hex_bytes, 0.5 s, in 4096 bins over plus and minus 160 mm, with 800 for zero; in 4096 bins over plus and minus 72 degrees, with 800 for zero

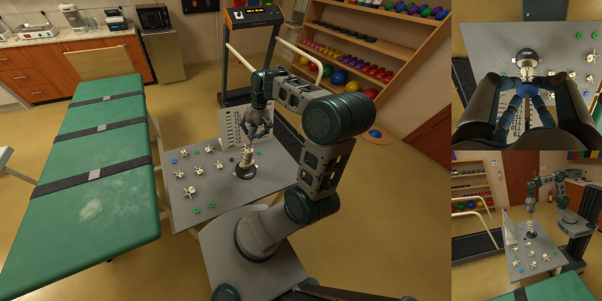R 132 519 515, 0 100 0, -92 0 40, 35, tips 0 -26 157, 27 0 157, 0 28 157, -27 0 157. Base. Head -22 52. Camera 858, 0 78 62, 100 0 0

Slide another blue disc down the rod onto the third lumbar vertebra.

800800828800800800C208006FF8589A380087C806932879674800892800800800800800
